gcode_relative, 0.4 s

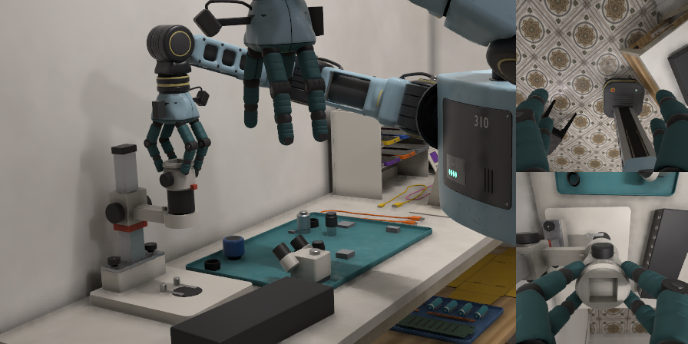R 498 -398 270, 0 0 -100, -62 79 0, 37, tips 19 -25 130, 19 28 131, -19 30 131, -19 -28 131. L 495 237 430, 0 0 -100, 0 -100 0, 112, tips 19 66 131, 19 -66 131, -19 -66 131, -19 66 131. Base. Camera 773 1108 567, -27 -94 -20, -96 28 -5

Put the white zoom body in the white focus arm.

T1 G91 G1 X0.5 Y-0.9 Z-29.3 A0.3 B-0.3 C0.0 S22.1
T1 M100 (index) 0.0 -0.1 0.9
T1 M100 (ring) 0.0 0.9 0.0
